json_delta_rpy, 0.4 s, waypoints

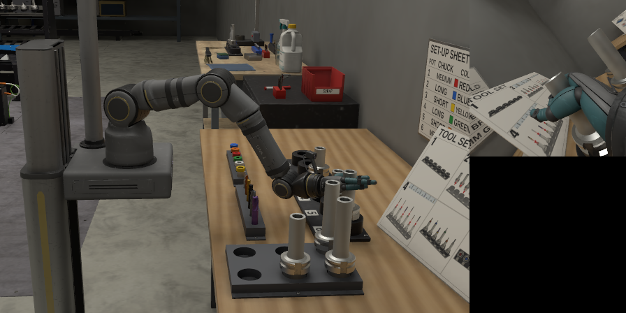R 661 -255 138, 100 -6 4, -7 -97 22, 35, tips 19 14 105, 17 84 105, 4 38 89. Base. Camera 211 -1543 616, 9 95 -30, 100 -9 2

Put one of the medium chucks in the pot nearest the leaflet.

{"arm": {"position": {"x": 0.8, "y": 0.5, "z": -0.3}, "rotation": {"roll": 0.0, "pitch": 0.0, "yaw": 0.1}, "grip": 0.71, "thumb": {"thumb_x": 2.0, "thumb_y": -14.0, "thumb_z": -1.0}, "index": {"index_x": 0.4, "index_y": -5.6, "index_z": 0.2}, "middle": {"middle_x": -0.9, "middle_y": 22.7, "middle_z": 13.1}}}
